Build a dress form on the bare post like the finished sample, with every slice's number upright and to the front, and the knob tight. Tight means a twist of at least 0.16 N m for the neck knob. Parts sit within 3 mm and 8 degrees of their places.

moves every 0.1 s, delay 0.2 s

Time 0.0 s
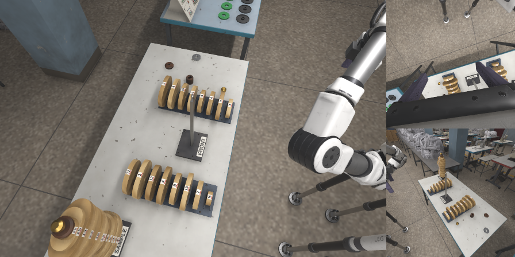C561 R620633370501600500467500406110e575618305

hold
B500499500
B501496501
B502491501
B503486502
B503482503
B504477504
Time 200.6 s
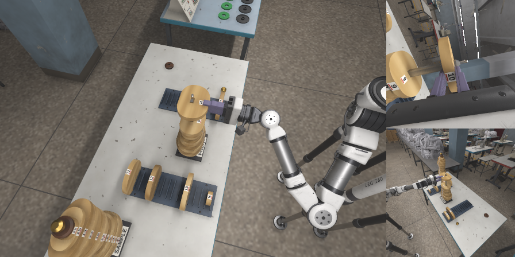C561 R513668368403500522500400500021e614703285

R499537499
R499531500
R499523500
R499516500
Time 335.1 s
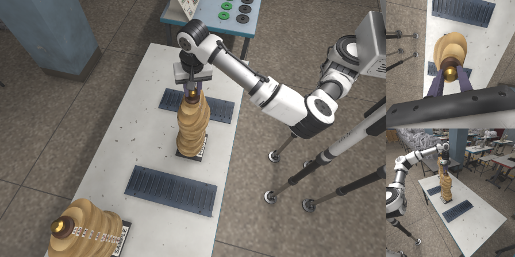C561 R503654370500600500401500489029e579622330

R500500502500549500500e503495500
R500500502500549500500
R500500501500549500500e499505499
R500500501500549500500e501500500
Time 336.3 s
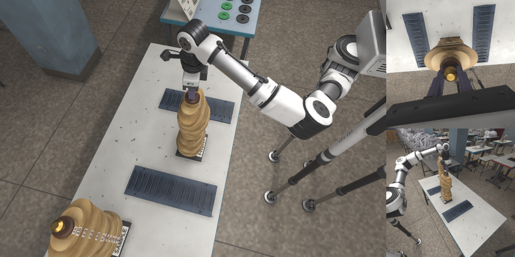C561 R503654371499600500510500599029e579623329

R501501501501499500515
R501501501500499500510
hold
hold
hold
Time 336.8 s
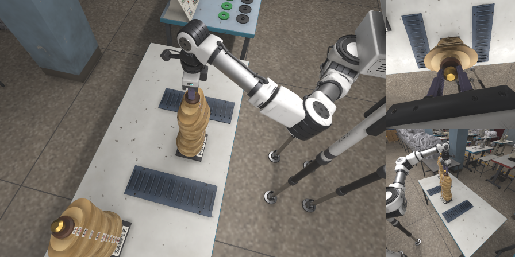C561 R503654371499600500511500599029e579624329

R500500499501500500500
R500500500501495500500
R500500500500485500500e501495501
R500499500500472500500
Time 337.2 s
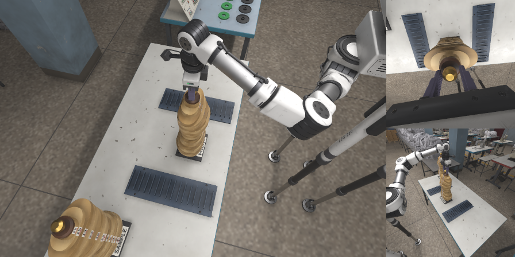C561 R503654371499600500511500599039e579624329

R500499499500457500500e504490501
R500500499500448499500
R500500500500445499500e504486503
R499500500500444500500
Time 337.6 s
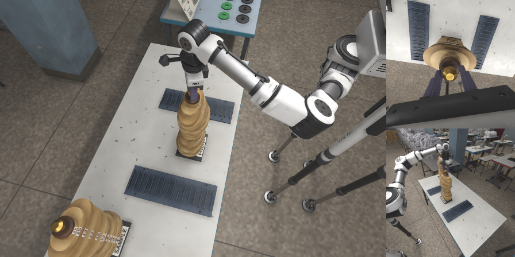C561 R503654371499600500475499597039e580622329

R500500499500444500500e506486502
R500500500500444500500
R500500500500444500500e507485503
R500500500500444500500
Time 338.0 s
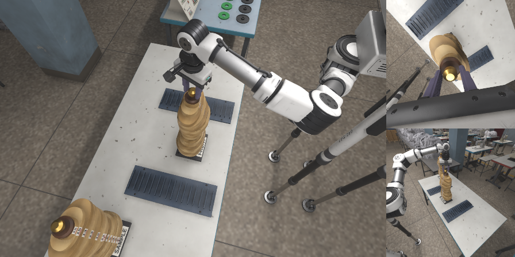C561 R503654371500600500414500552039e581617330

R501499500501444500500e501498500
R501500500501444500500
R500501500500444500500e499503499
R500500500500444499500
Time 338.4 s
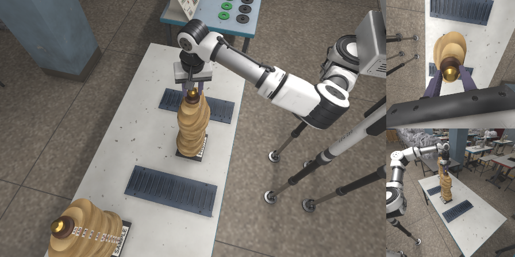C561 R503654371500600500401500486039e583613331

R500500500500444499500
R500500500500444500500e499502500
R500500500500444500500
R500500500501444500500
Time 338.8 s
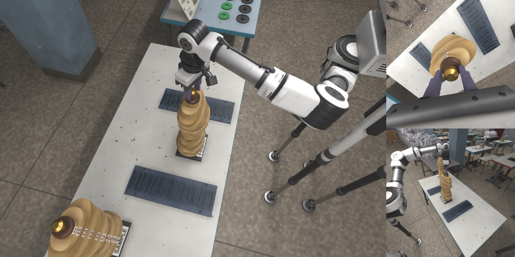C561 R503654371500600500447500415039e583612331

R499500500500444500500e500499500
R500500500500444500500
R500500501500444499500e498505499
R500500500501444500500
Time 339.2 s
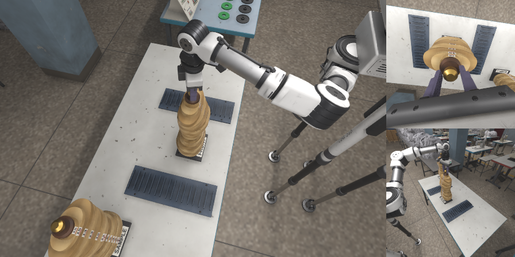C561 R504654371500600500522500402039e583612331

R500500500501444500500
R500500500500444500500e500500500
R500500500500444499500
R500500501500444500500e498503500
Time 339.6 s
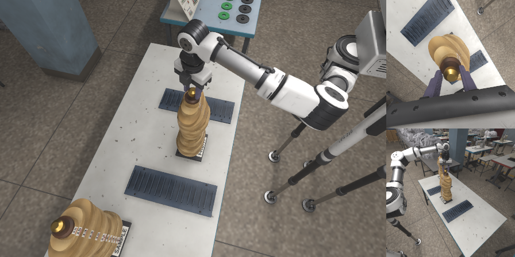C561 R504654371500600501584501446039e583613331

R500500500500444500500
R500499500500451500500
R500500499500462500500
R500500500501476500500
